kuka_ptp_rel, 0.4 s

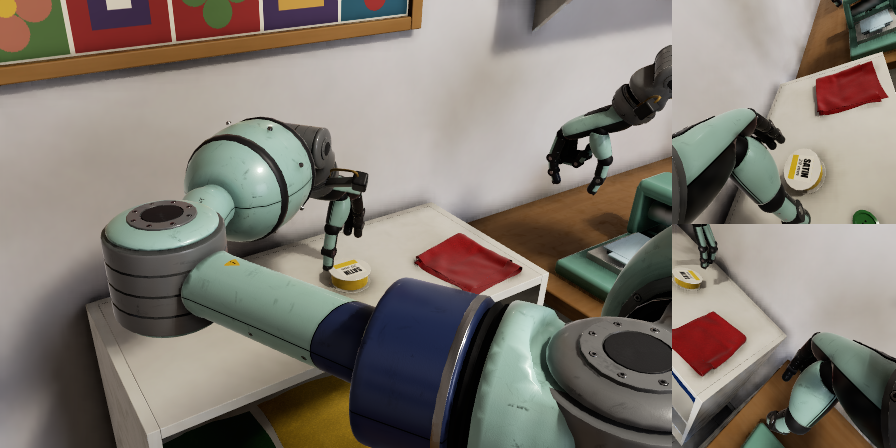R joints 73 74 -65 115 -106 66 -155, 528 -332 129, -1 0 -100, 96 29 -1, 28, tips 15 17 124, 15 76 126, 6 44 74, -10 41 66. L joints 89 31 -91 84 89 -50 -1, 627 50 77, 0 0 -100, -58 81 0, 88, tips 15 5 124, 21 -99 125, 4 -98 125, -13 -99 122. Torso joints 369. Camera -82 498 566, 75 -46 -48, -52 -85 0

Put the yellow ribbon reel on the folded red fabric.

R: PTP_REL {A1 0.05, A2 -0.02, A3 0.02, A4 0.13, A5 -0.06, A6 0.10, A7 0.13}
L: PTP_REL {A1 -2.73, A2 -2.66, A3 -0.81, A4 -1.91, A5 -2.82, A6 2.41, A7 1.22}
L: GRIP(81.6)
L: SET_thumb({thumb_x -0.1, thumb_y -6.1, thumb_z 0.8})
L: SET_index({index_x 0.0, index_y 3.6, index_z 0.4})
L: SET_middle({middle_x 0.0, middle_y 0.9, middle_z 0.0})
L: SET_ring({ring_x 0.0, ring_y 1.5, ring_z -0.2})
